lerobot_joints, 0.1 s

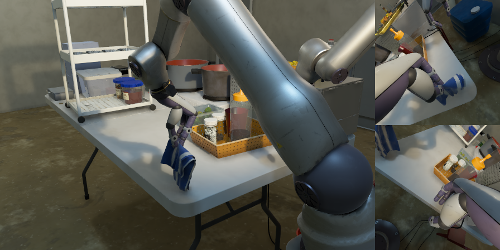R joints -37 37 120 -67 23 73, 448 50 135, -20 -8 -98, 90 39 -21, 44, tips 16 21 137, 25 81 138, 6 81 137, -15 82 134. L joints 14 26 92 11 52 -86, 468 361 143, -6 14 -99, -43 89 15, 0, tips 16 -34 135, 22 -49 136, 6 -50 137, -12 -52 134. Camera -368 519 481, 93 -20 -32, -22 -98 -3
{"right_j1.pos": -37.2, "right_j2.pos": 37.3, "right_j3.pos": 120.4, "right_j4.pos": -66.8, "right_j5.pos": 22.7, "right_j6.pos": 72.7, "right_grip.pos": 41, "right_thumb_x.pos": 16.4, "right_thumb_y.pos": 21.1, "right_thumb_z.pos": 136.7, "right_index_x.pos": 25.2, "right_index_y.pos": 81.3, "right_index_z.pos": 138.0, "right_middle_x.pos": 5.5, "right_middle_y.pos": 81.3, "right_middle_z.pos": 137.5, "right_ring_x.pos": -14.5, "right_ring_y.pos": 81.9, "right_ring_z.pos": 133.9, "left_j1.pos": 14.1, "left_j2.pos": 26.0, "left_j3.pos": 92.4, "left_j4.pos": 10.7, "left_j5.pos": 51.6, "left_j6.pos": -86.3, "left_grip.pos": 0, "left_thumb_x.pos": 15.9, "left_thumb_y.pos": -33.7, "left_thumb_z.pos": 135.1, "left_index_x.pos": 22.2, "left_index_y.pos": -48.9, "left_index_z.pos": 135.9, "left_middle_x.pos": 5.5, "left_middle_y.pos": -49.5, "left_middle_z.pos": 136.7, "left_ring_x.pos": -11.9, "left_ring_y.pos": -52.3, "left_ring_z.pos": 133.5}

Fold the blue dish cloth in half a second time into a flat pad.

{"right_j1.pos": -37.2, "right_j2.pos": 37.3, "right_j3.pos": 120.4, "right_j4.pos": -66.8, "right_j5.pos": 22.6, "right_j6.pos": 72.7, "right_grip.pos": 41, "right_thumb_x.pos": 16.1, "right_thumb_y.pos": 20.8, "right_thumb_z.pos": 136.5, "right_index_x.pos": 24.7, "right_index_y.pos": 81.4, "right_index_z.pos": 137.9, "right_middle_x.pos": 5.5, "right_middle_y.pos": 81.4, "right_middle_z.pos": 137.5, "right_ring_x.pos": -14.1, "right_ring_y.pos": 81.9, "right_ring_z.pos": 133.8, "left_j1.pos": 13.8, "left_j2.pos": 25.3, "left_j3.pos": 91.6, "left_j4.pos": 10.4, "left_j5.pos": 53.0, "left_j6.pos": -85.5, "left_grip.pos": 0, "left_thumb_x.pos": 18.9, "left_thumb_y.pos": -54.7, "left_thumb_z.pos": 128.0, "left_index_x.pos": 21.3, "left_index_y.pos": -37.3, "left_index_z.pos": 130.4, "left_middle_x.pos": 5.5, "left_middle_y.pos": -44.7, "left_middle_z.pos": 133.4, "left_ring_x.pos": -12.3, "left_ring_y.pos": -52.2, "left_ring_z.pos": 133.6}
